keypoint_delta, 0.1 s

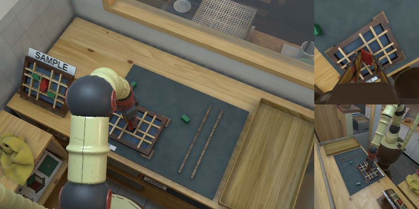R -130 1278 566, 6 100 0, 55 -3 -84, 34. Camera 1352, -1 89 45, 100 2 0

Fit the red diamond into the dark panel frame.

R500504500519499473481501529
